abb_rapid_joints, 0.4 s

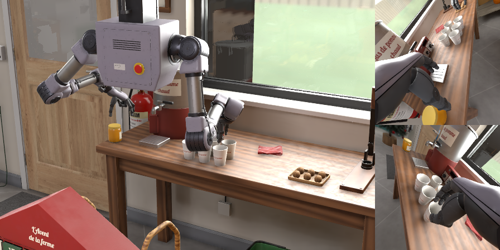R joints -18 10 128 37 -75 -31, 350 -200 952, 1 15 -99, 76 64 10, 32, tips 15 23 124, 23 70 125, 5 70 125, -13 71 121, -33 71 109. L joints -13 47 121 67 -68 -36, 385 338 991, 0 0 -100, -57 82 0, 90, tips 15 6 124, 25 -99 125, 5 -99 125, -11 -41 66, -27 -37 60. Torso joints 597. Base. Camera -1943 -1137 1850, 86 41 -32, 43 -90 -1
T_ROB_R: MoveAbsJ [-18.4,9.6,127.9,37.2,-75.4,-30.9], vmax, fine, tool0;
T_ROB_R: g_MoveTo 31.7;
T_ROB_R: Set_thumb [14.9,23.5,124.0];
T_ROB_R: Set_index [22.5,70.0,125.4];
T_ROB_R: Set_middle [5.0,70.4,125.3];
T_ROB_R: Set_ring [-12.9,70.5,121.2];
T_ROB_R: Set_little [-33.1,70.9,109.5];
T_ROB_L: MoveAbsJ [-12.8,46.8,120.6,66.7,-67.7,-35.7], vmax, fine, tool0;
T_ROB_L: g_MoveTo 90.2;
T_ROB_L: Set_thumb [14.6,6.1,124.2];
T_ROB_L: Set_index [25.3,-98.9,125.3];
T_ROB_L: Set_middle [5.0,-99.4,125.4];
T_ROB_L: Set_ring [-11.4,-40.5,65.6];
T_ROB_L: Set_little [-27.0,-37.2,59.8];
Set_torso [596.8];
Set_base [0.0,0.0,0.0];

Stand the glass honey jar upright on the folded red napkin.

T_ROB_R: MoveAbsJ [-18.5,10.1,128.0,37.5,-75.2,-30.6], vmax, fine, tool0;
T_ROB_R: g_MoveTo 31.8;
T_ROB_R: Set_thumb [15.0,24.1,124.1];
T_ROB_R: Set_index [22.1,70.0,125.3];
T_ROB_R: Set_middle [5.0,69.8,125.3];
T_ROB_R: Set_ring [-12.5,70.4,121.2];
T_ROB_R: Set_little [-33.1,70.8,109.5];
T_ROB_L: MoveAbsJ [-12.7,46.4,120.7,66.5,-67.9,-35.7], vmax, fine, tool0;
T_ROB_L: g_MoveTo 90.3;
T_ROB_L: Set_thumb [14.8,6.1,124.2];
T_ROB_L: Set_index [25.2,-98.3,125.3];
T_ROB_L: Set_middle [5.0,-99.8,125.3];
T_ROB_L: Set_ring [-11.7,-40.3,64.8];
T_ROB_L: Set_little [-27.5,-37.1,59.9];
Set_base [6.6,80.2,0.1];
